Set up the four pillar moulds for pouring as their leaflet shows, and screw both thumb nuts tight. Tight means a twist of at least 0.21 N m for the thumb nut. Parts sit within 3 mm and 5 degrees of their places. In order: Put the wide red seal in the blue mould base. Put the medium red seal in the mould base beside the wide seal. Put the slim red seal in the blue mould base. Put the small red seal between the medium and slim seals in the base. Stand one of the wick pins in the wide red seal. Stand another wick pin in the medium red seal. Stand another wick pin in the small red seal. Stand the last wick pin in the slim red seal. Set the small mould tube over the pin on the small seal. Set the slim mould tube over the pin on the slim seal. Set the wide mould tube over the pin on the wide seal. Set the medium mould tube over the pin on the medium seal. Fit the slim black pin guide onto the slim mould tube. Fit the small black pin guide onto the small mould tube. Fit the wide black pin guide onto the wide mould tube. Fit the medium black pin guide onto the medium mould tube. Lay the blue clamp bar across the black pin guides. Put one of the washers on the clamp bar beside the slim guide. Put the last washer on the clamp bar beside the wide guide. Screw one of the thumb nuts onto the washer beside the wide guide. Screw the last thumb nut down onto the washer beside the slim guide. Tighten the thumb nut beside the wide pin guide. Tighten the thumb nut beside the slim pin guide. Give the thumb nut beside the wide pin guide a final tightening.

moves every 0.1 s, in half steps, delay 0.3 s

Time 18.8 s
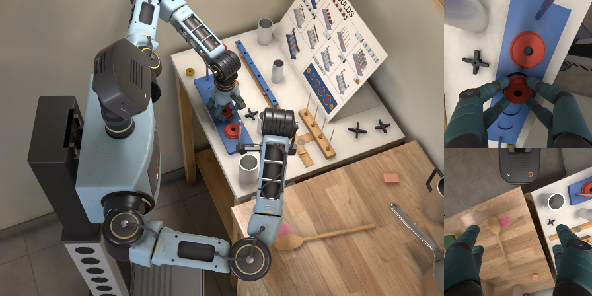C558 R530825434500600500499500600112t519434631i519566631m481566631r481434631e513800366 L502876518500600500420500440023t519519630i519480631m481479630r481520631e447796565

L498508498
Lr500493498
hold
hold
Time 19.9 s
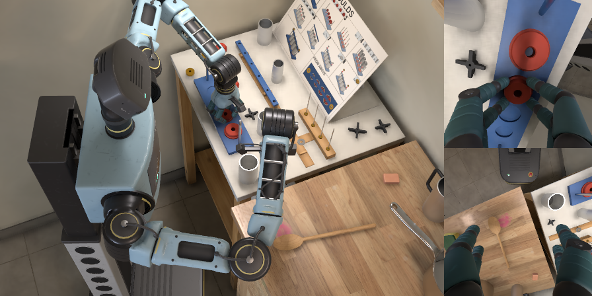C558 R530825434500600500499500600112t519434631i519566631m481566631r481434631e513800366 L502880518500600500420500440025t519520631i519479631m481478631r481521631e448798565

Li500493500m500494500r500507500
Li500497500
hold
L498494500
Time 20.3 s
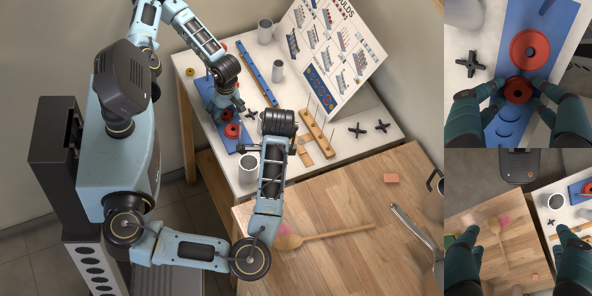C558 R530825434500600500499500600112t519434631i519566631m481566631r481434631e513800366 L502880518500600500420500440043t519530631i519471631m481470631r481529631e448798565

L498476500
L500452502500496500500
L503428517500474500500
L508418539500448500500
L514442568500418500500
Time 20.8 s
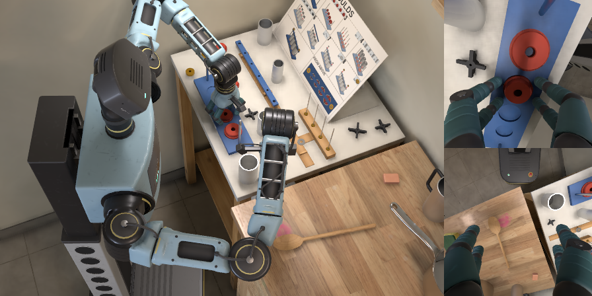C558 R530825434500600500499500600112t519434631i519566631m481566631r481434631e513800366 L502879518500600500420500440047t519532631i519468631m481468631r481532631e448797565

L520476592500396500500
L523506607500382500500
L523520613500376500500
L522524611500378500500
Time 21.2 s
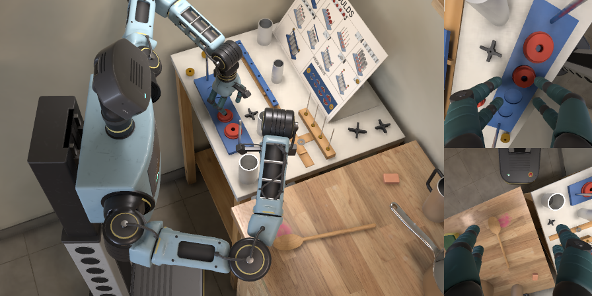C558 R530825434500600500499500600112t519434631i519566631m481566631r481434631e513800366 L504868523500600500434500425047t519532631i519468631m481468631r481532631e443792565

L519524602500384500500
L516526581502408498500
L510528557502434498500
L506522532502462498500
